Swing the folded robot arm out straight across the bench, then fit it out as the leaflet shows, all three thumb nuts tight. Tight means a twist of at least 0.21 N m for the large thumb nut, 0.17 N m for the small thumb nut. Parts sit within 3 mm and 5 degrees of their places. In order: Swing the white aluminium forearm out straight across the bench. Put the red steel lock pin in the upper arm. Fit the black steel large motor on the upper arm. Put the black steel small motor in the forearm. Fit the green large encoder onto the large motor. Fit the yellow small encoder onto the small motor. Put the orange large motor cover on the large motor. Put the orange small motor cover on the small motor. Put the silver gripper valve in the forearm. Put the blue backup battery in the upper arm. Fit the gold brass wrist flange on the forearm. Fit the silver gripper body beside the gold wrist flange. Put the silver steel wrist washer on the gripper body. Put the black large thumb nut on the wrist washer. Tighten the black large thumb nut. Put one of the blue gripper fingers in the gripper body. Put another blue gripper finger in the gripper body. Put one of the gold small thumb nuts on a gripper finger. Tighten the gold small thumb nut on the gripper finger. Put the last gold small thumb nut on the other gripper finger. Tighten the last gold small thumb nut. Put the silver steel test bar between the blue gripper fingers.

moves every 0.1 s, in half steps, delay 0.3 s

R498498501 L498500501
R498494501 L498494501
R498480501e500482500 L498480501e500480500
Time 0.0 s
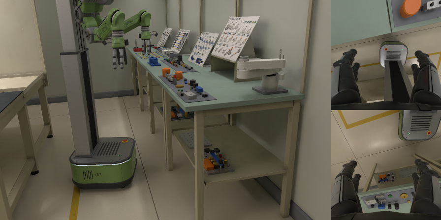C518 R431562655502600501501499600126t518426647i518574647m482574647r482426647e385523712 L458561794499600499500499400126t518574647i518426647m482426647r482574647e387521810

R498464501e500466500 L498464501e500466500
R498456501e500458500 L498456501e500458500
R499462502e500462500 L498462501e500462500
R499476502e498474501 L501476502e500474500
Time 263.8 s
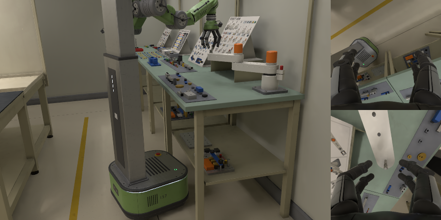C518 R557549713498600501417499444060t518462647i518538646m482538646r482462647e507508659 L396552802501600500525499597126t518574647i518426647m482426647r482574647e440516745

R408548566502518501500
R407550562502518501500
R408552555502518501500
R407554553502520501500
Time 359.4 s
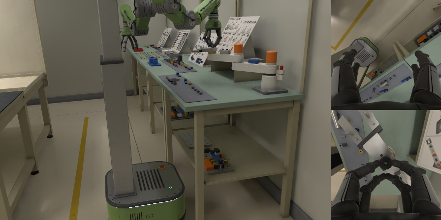C518 R567545701501600499598499521024t518480646i518520646m482505646r482494646e519506645 L427552773502600500551499586126t518574647i518426647m482426647r482574647e454515707

R499498498500494500500t500503499i500495499m500495498r500505498
R504498499500474500500t500499500i500501500m500501500r500499500
R506500500500450500500t500499500i500501500r500499500
R509500504500420500500t500499500i500502500m500502500r500498500
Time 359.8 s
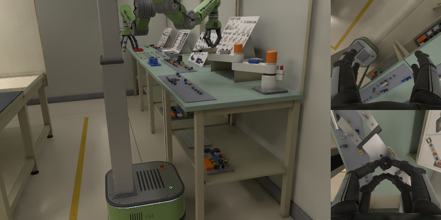C518 R567545701501600498598500522024t518480646i518520646m482505647r482494647e519506645 L427552773502600500551499586126t518574647i518426647m482426647r482574647e454515707

R512498505500398500500t500498500i500502500r500498500
R511498509502386499500t500494500i500506500m500507500r500493500
R508498512502384499500t500491500i500508500m500515500r500485500
R504496513501384498500t500494500i500506500m500518500r500483500
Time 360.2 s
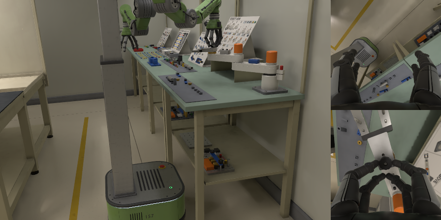C518 R569545703501600499572500569029t518477647i518522646m482507647r482492647e521504647 L427552773502600500551499586126t518574647i518426647m482426647r482574647e454515707

R500498515499384498500t500498500i500502500
R496498516500382500500t500503500i500498500
R492498515500384500500
R489498512502384499500t500503500
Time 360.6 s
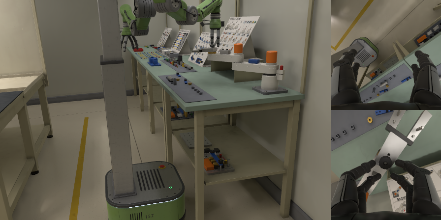C518 R571545708502600501495500600043t518470647i518529646m482523647r482476647e521500649 L427552773502600500551499586126t518574647i518426647m482426647r482574647e454515707

R486498510500384500500
R485498506500384500500
R482498503500384500500
R479500500500384500500
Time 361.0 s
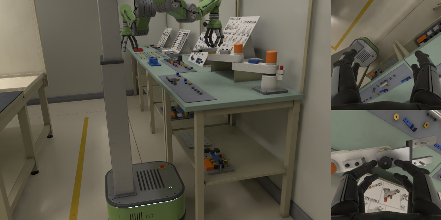C518 R567545712500600502421499561037t518473647i518527646m482526647r482473647e521497650 L427552773502600500551499586126t518574647i518426647m482426647r482574647e454515707

R480498497500382500500
R481498493500384500500
R483498490500384500500
R484498486500384500500
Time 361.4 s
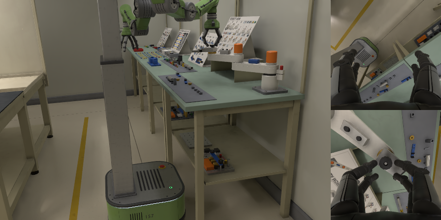C518 R562545712499600501402499480037t518474647i518527646m482526647r482473647e518496650 L427552773502600500551499586126t518574647i518426647m482426647r482574647e454515707

R487498483500384500500
R491500482501382502500
R495498481501384502500
R498498480500384500500
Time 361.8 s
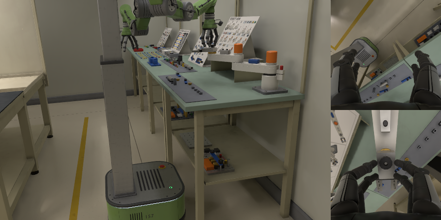C518 R559545709498600500451499413037t518474647i518527646m482526647r482473647e516496647 L427552773502600500551499586126t518574647i518426647m482426647r482574647e454515707

R500498479500384500500
R505500480500384500500
R508500483500388500500
R507498488500406500500
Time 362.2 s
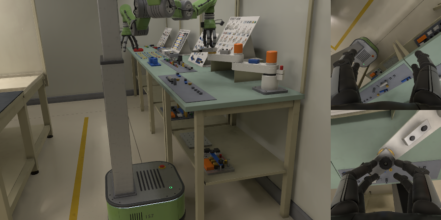C518 R559545704498600499534499406037t518474647i518527646m482526647r482473647e515494644 L427552773502600500551499586126t518574647i518426647m482426647r482574647e454515707

R506496492500432500500
R505498495500464500500
hold
hold
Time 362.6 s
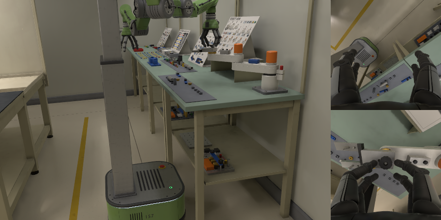C518 R562545701499600498586499449037t518474647i518527646m482526647r482473647e515491642 L427552773502600500551499586126t518574647i518426647m482426647r482574647e454515707

R497498497
Rt500503500i500498500m500497500r500504500
Rt500505500i500496500m500494500r500506500
Rt500505500
Rt500505500i500496500m500494500r500506500
